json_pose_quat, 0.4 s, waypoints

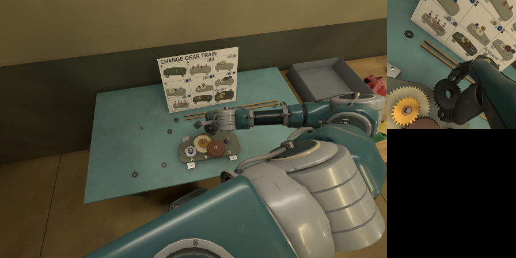R 378 -255 956, -10 3 -99, 96 -25 -11, 60, tips 15 9 124, 24 84 125, 6 84 125, -10 42 56, -22 42 50. Base. Camera 109 -33 1615, 40 -19 -90, -43 -90 0
{"arm": {"position": [0.378, -0.255, 0.956], "rotation": [0.042, -0.788, -0.613, 0.031], "gripper": 0.060, "thumb": [0.015, 0.009, 0.124], "index": [0.024, 0.084, 0.125], "middle": [0.006, 0.084, 0.125], "ring": [-0.010, 0.042, 0.056], "little": [-0.022, 0.042, 0.050]}, "base": [0.000, 0.000, 0.000]}

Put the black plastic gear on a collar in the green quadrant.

{"arm": {"position": [0.309, -0.306, 0.949], "rotation": [0.052, -0.788, -0.612, 0.037], "gripper": 0.045, "thumb": [0.017, 0.032, 0.121], "index": [0.023, 0.072, 0.124], "middle": [0.006, 0.074, 0.123], "ring": [-0.010, 0.042, 0.057], "little": [-0.021, 0.041, 0.051]}}
